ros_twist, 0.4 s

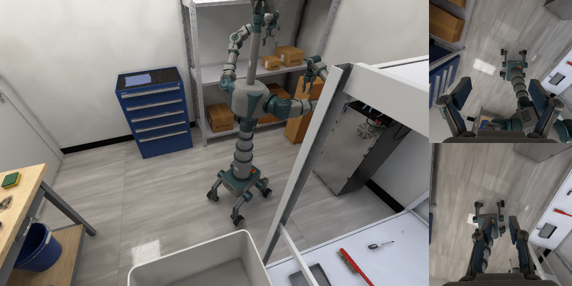R 449 -175 1128, 12 -1 -99, -2 -100 1, 31. L 501 234 1345, 0 0 -100, 0 -100 0, 96. Base. Camera -893 -693 1785, 48 57 -67, 74 -67 -3

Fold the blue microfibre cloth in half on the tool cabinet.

right_twist: {linear: {x: 0.000, y: 0.001, z: 0.000}, angular: {x: 0.00, y: 0.00, z: 0.00}}
right_gripper: {position: 0.031}
left_twist: {linear: {x: 0.000, y: 0.001, z: 0.000}, angular: {x: 0.00, y: 0.00, z: 0.00}}
left_gripper: {position: 0.096}
cmd_vel: {linear: {x: -0.182, y: 0.271}, angular: {z: 0.343}}
